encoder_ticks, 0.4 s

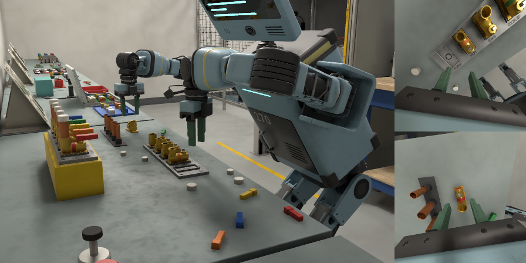R joints 127 74 -84 99 -87 101 -72, 483 -461 79, 0 -1 -100, -99 -13 0, 45. L joints 141 28 -96 115 -74 86 31, 424 78 90, 0 0 -100, -81 -59 0, 42. Torso joints 334. Base. Camera 877 1118 408, -39 -89 -25, -91 40 -1
3496,2887,1090,3175,1055,3192,1232,45,3651,2367,956,3352,1208,3024,2403,42,334,0,0,2048

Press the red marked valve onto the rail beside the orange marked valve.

3494,2886,1089,3175,1054,3190,1232,45,3644,2468,965,3423,1197,3044,2180,42,335,0,0,2048
